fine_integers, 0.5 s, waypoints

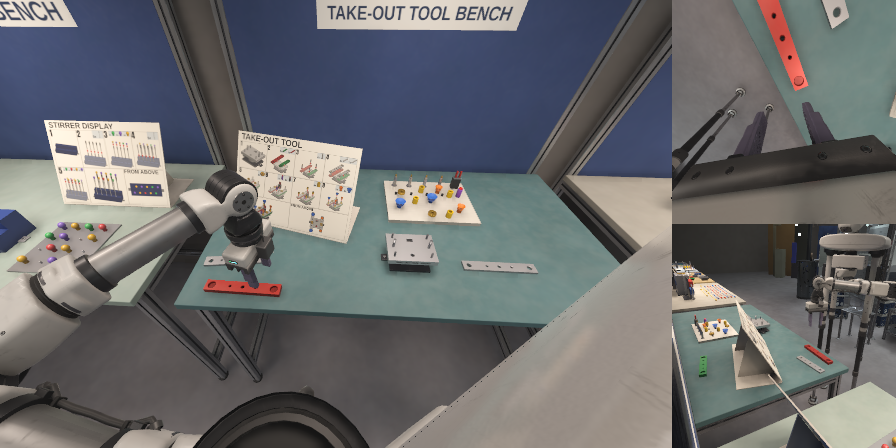R 621 -54 145, -1 0 -100, 71 -71 -1, 50. Base. Camera 242 -40 628, 62 -35 -70, -49 -87 0
62123,-5350,14531,-28970,-12020,117,5047,0,0,0

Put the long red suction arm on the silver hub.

68475,-889,9849,-27688,-14870,-15,5047,0,0,0
